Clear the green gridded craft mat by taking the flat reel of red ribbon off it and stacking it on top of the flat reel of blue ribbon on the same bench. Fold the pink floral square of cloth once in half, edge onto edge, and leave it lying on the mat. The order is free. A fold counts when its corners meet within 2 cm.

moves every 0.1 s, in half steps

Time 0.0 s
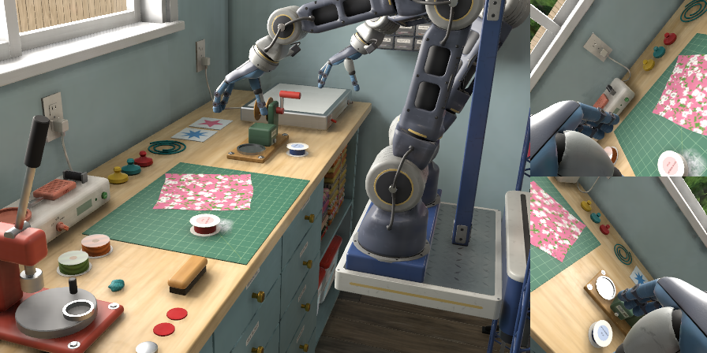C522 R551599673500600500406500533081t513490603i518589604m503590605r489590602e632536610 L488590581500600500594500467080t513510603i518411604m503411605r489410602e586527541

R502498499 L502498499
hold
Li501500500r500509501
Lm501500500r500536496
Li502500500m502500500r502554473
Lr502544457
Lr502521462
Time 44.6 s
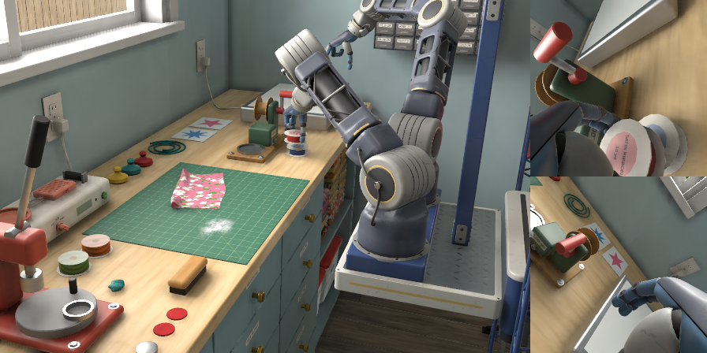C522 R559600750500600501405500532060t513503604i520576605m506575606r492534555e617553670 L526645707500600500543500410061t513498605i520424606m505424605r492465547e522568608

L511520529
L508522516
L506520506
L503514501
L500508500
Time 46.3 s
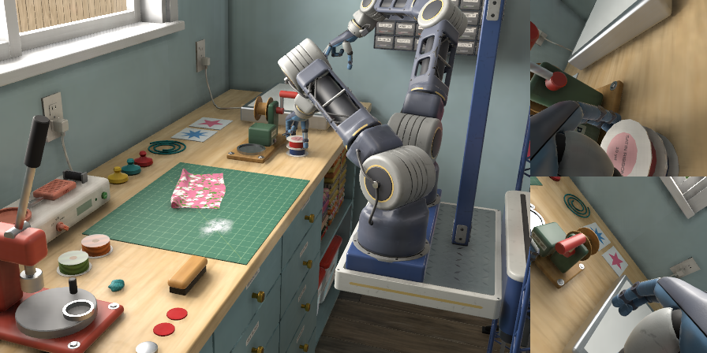C522 R559600750500600500405500532060t513503604i520576605m506575606r492534555e617553670 L527652711500600500543500410080t513509604i520412605m505411605r492467553e524573613

Lr500500503
hold
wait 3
L502492496500498500500e496500498
L502480496500494500500e501494497
L501460497500488500500e509484495
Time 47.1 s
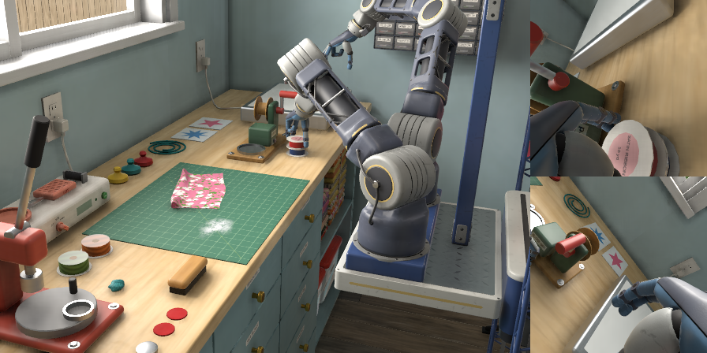C522 R559600750500600500405500532060t513503604i520576605m506575606r492534555e617553670 L527650711500600500545500411080t513509604i520411605m505411605r492467555e524573612

L501440497501482502500e516474492
L490432483501476502500
L470434462500470500500
L450454442500468500500
L440478429500466500500
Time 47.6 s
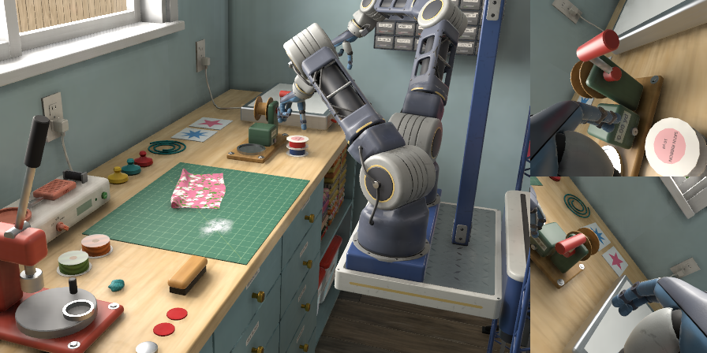C522 R559600750500600500405500532060t513503604i520576605m506575606r492534555e617553670 L521635704500600501565501424080t513509604i520411605m505411605r492467555e526562606

L436494422500466500500
L435500420500466500500e486470455
L435500420500468500500
L433500422500468500500
L434500423500468500500
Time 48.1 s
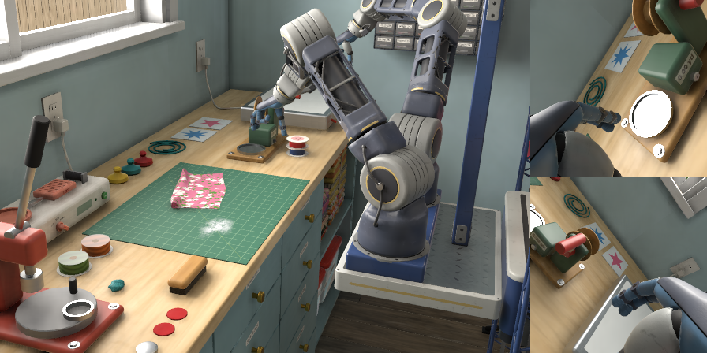C522 R559600750500600500405500532060t513503604i520576605m506575606r492534555e617553670 L503635683500600501585501448080t513509604i520411605m505411605r492467555e524553594

L438500426499468498500
L447500434499472498500
L459498448498478501500e491490477
L475498466498486501500
L491498485
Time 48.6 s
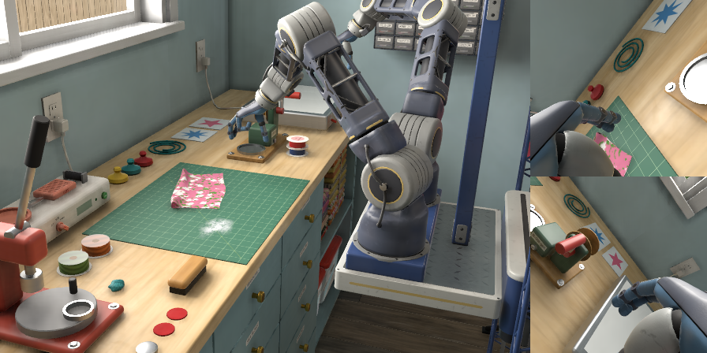C522 R559600750500600501405500532060t513503604i520576605m506575606r492534555e617553670 L490635668500600500595500468080t513509604i520411605m505411605r492467555e522549587

hold
L502498499
hold
L491500496500498500500t500485501i500512501m500512500
L473502491500494500500
L456504485500490500500t500487500i500511500m500511500
